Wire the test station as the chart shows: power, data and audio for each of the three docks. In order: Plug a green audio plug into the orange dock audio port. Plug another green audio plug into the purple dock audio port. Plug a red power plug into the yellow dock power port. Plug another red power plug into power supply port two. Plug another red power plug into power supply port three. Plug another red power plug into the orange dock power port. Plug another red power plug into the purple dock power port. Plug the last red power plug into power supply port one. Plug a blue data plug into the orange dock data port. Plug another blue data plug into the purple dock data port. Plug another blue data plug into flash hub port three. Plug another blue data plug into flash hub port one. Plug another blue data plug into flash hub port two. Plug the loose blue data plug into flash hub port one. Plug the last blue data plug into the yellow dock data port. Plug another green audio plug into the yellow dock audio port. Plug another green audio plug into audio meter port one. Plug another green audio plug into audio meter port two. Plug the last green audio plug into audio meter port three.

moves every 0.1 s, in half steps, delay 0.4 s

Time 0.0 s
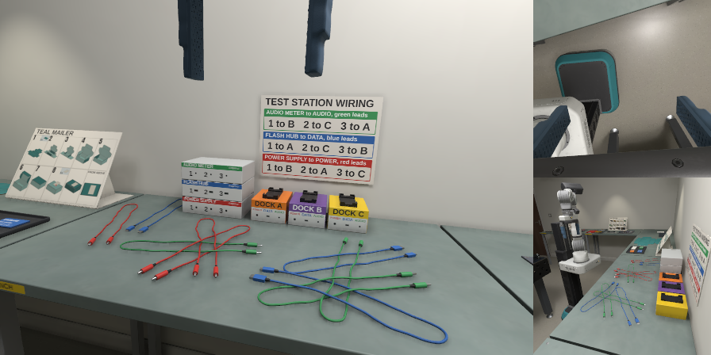C511 R500487313501600500592499460110e410428286

hold
B504500500
B513500500
B524500500
B533500500
B540500500
B543500499
B541500499
B535500499
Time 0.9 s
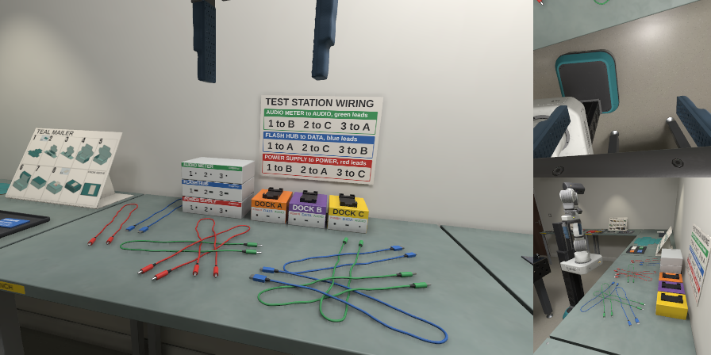C511 R503487320501600500592499460110e412428291

B526500499
B515500499
hold
hold
hold
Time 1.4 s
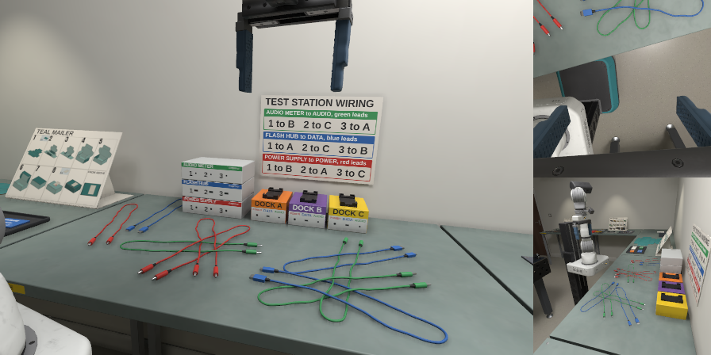C511 R511487339501600500592499460110e420428311

hold
hold
hold
hold
B500500500
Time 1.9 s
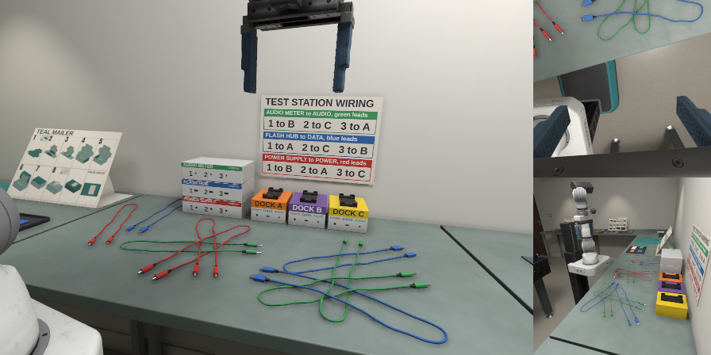C511 R512487342501600500592499460110e422428314

R500504500
R500518500e500518500
R500534500e500536500
R500546500e500544500
R500552500e500542500
R500548500e500542500
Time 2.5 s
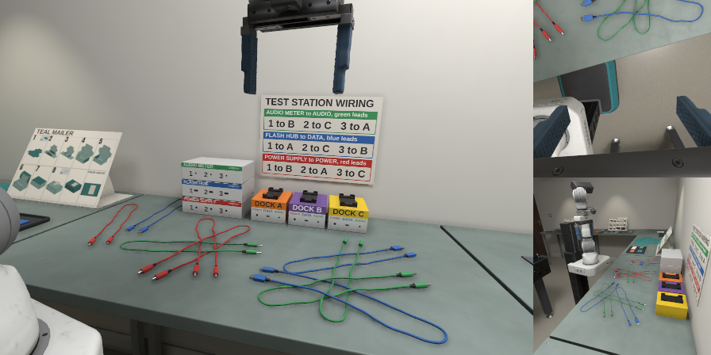C511 R512488341501600500592499460110e422428314

R500542500e500542500
R500540500e500542500
R500534500e500542500
R500522500e500538500
hold
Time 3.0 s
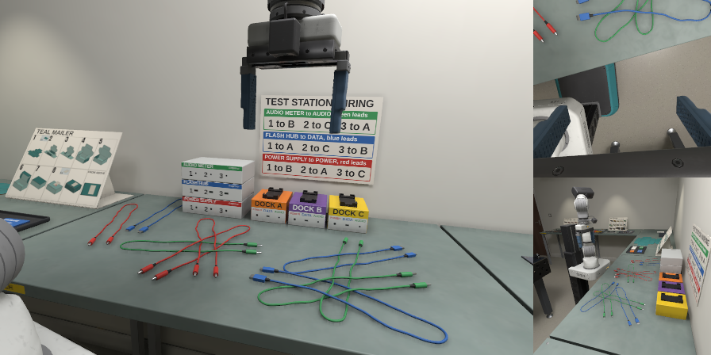C511 R512501341501600500592499460110e422438314

hold
hold
hold
hold
R497506508500500500460
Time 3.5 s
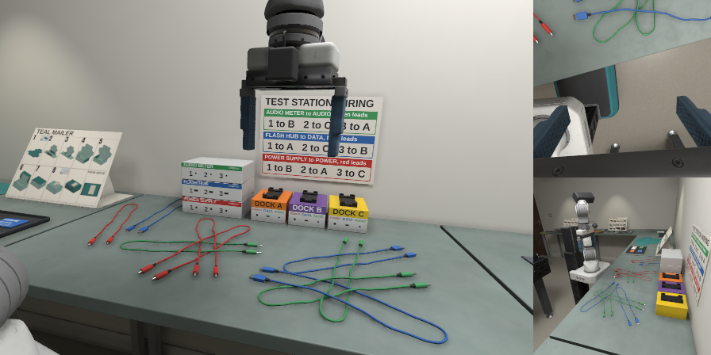C511 R512507341501600500592499460110e422448314

R495514521500500500460
R492526540500502500460
R487536559503506499460
R481542574507514497460
R479544585508524496460
R479544587510532492460
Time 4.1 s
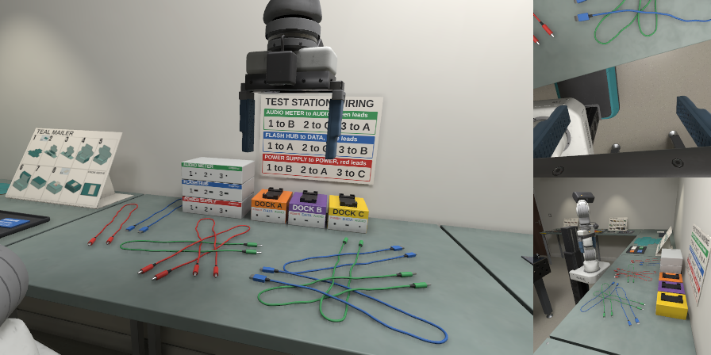C511 R511508343501600500592499460107e422448314

R480544590513538492460
R480542590514540490462
R480542590513542487500
R480544590513542487500
R479546587512542486500
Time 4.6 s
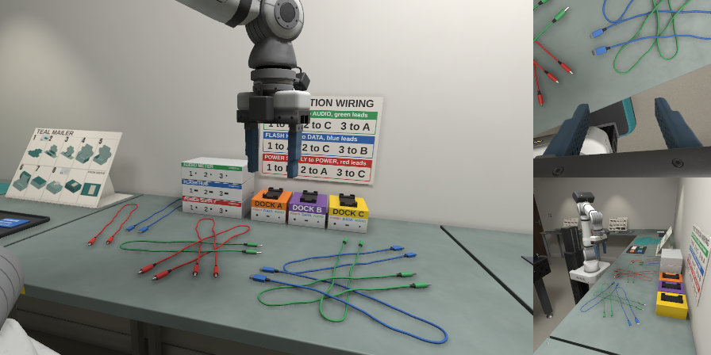C511 R507520364505600505583499445062e423448316

R482554584510542485500
R482560580510542485500
R485564575508542484500
R486570570507542483500
R486572563507540483500
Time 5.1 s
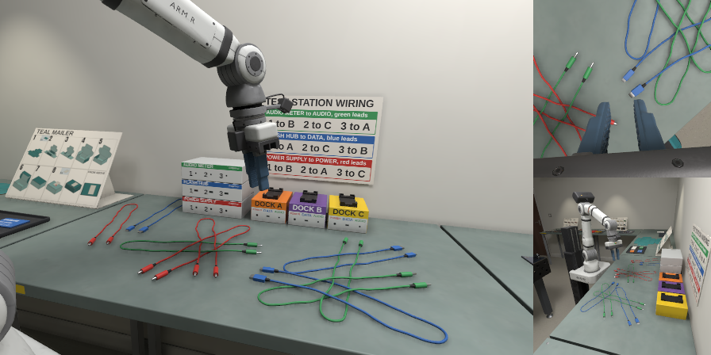C511 R501532389519598511556499417024e425448320

R487572554504538483500
R490562539503532485500
R494552527502524489500
R497534515502516494500
R500522507502508497500
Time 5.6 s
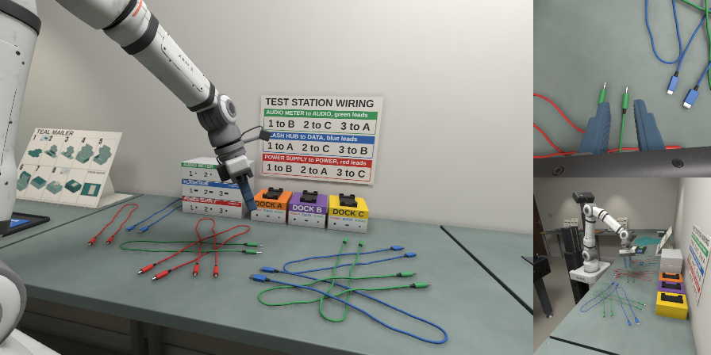C511 R496550409537593507520499402024e431451335

R499510502501504498500
hold
hold
hold
R497508501500502500500
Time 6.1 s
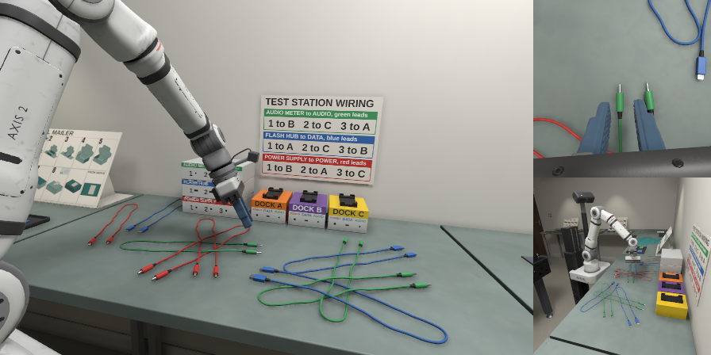C511 R495563416545589500499500400024e435455348

R496518502500504500500
R497536505500506500500
R499548504500508500500
R506548502500508500500
R512540501
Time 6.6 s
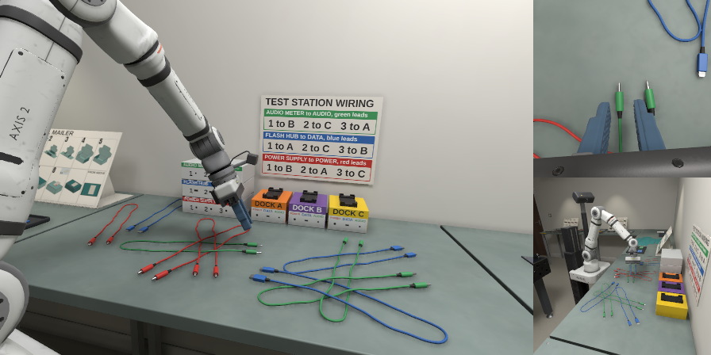C511 R494564416546589499498500400024e435456348

R513526499
R510514500
R506506499
hold
hold
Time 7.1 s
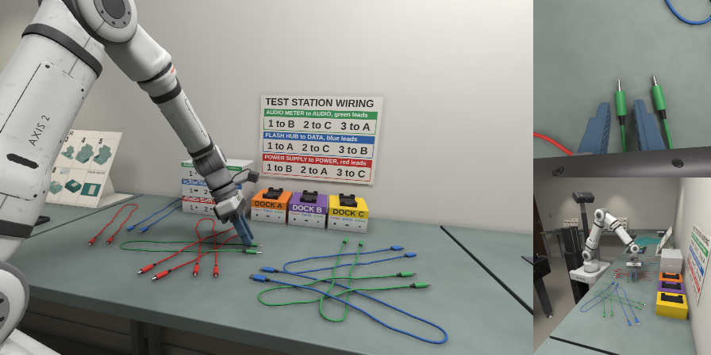C511 R496576416545589496492500400024e438460356

R500498500500500500476
hold
hold
hold
hold
hold
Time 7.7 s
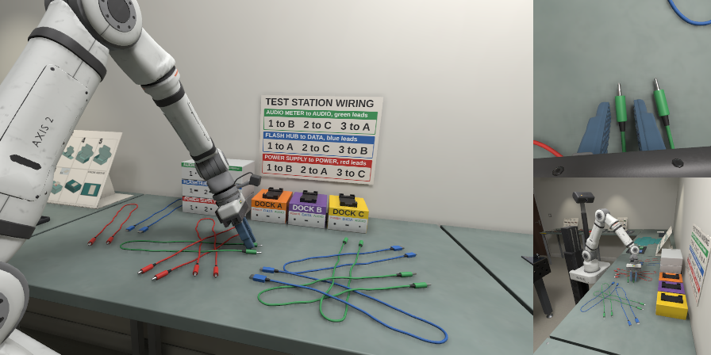C511 R497577416545589496492500400024e440461357

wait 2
R500492500
R500482500
R500464500500496500500
R501448503500492500500
R504436508500480500500
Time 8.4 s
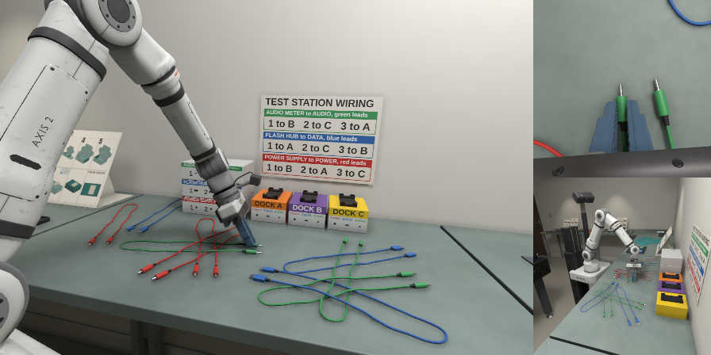C511 R497577416545589496492500400010e440461357

R510432514500468500500
R518434524500456500500
R522440535500446500500
R531454547502442501500
R538472555502440501500
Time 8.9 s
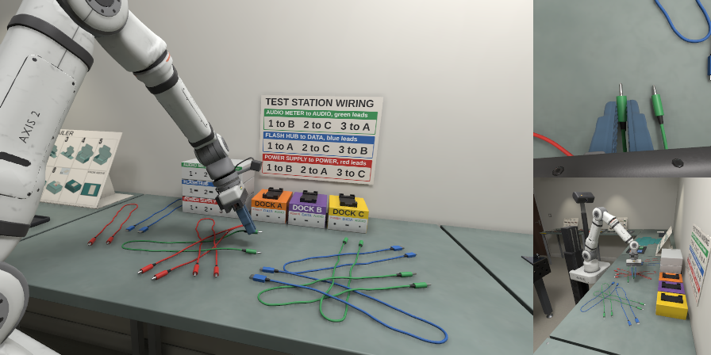C511 R497566417546589500500500400010e437457351

R542496560500440500500
R539516560500440500500
R532536553500440500500
R526550544500440500500
R520558535500440500500
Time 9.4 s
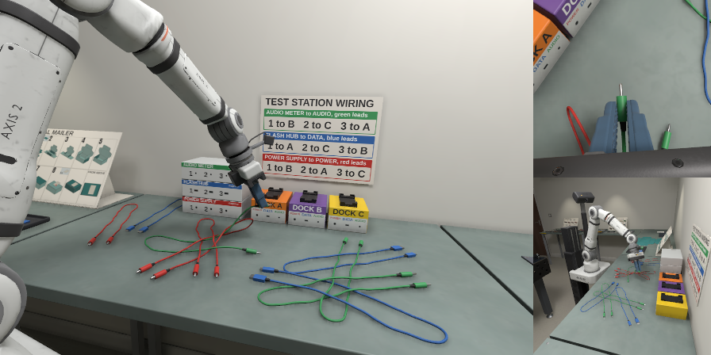C511 R504552428540589522548500412010e438455345

R514558529502442501500
R507550522502452501500
R503540517500464500500
R501526513501476498500
R500516507501488498500
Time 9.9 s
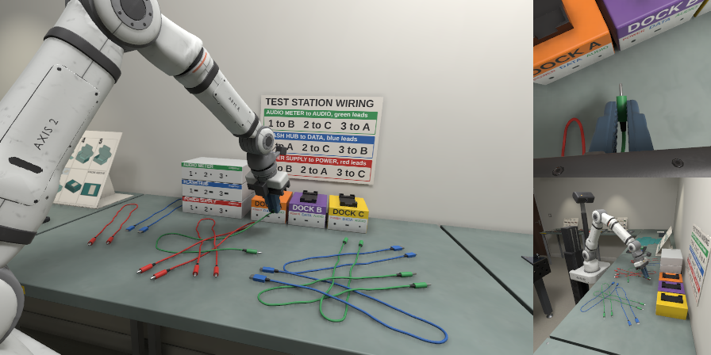C511 R513562441522590539587500451010e450462354

R499506502500494500500
hold
hold
hold
R499500502
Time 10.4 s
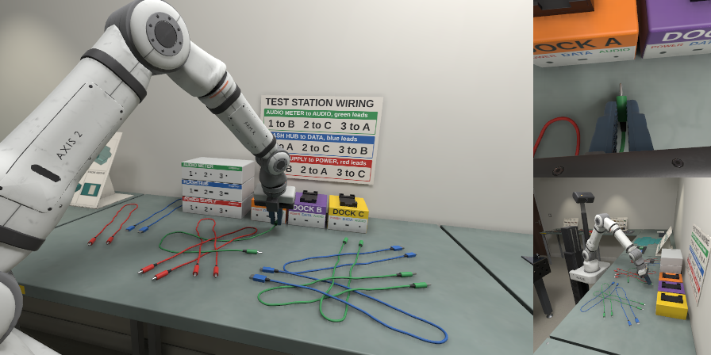C511 R514572445510589544598500478010e457468360

R501500506
R502500508
R500500510
R500500510
R500500510
R502500508
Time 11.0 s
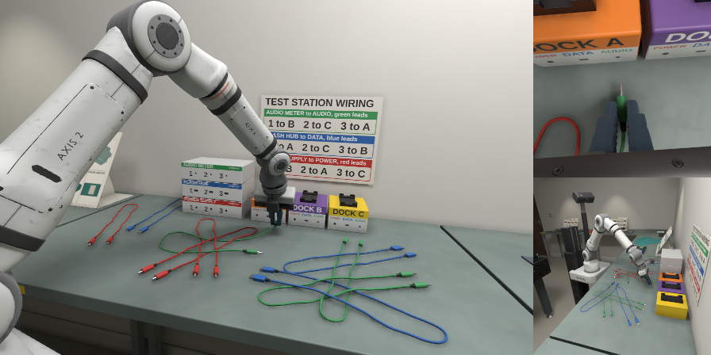C511 R514573446509589544598500479010e458469360

R503500509
R503500509
R500500510
R500500510
R503500509
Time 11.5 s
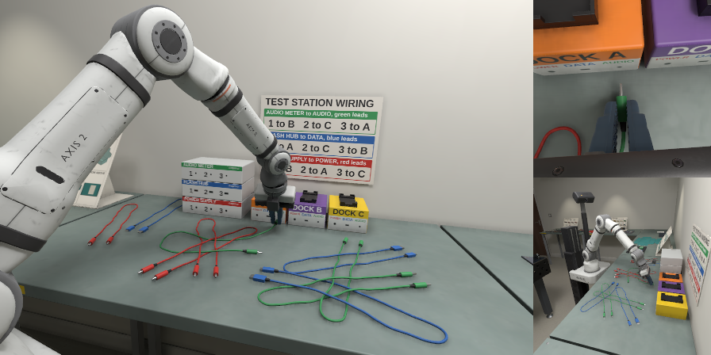C511 R514573448509589544598500479010e458470362

R503500509
R502500508
R502500508
R503498509
R502498511
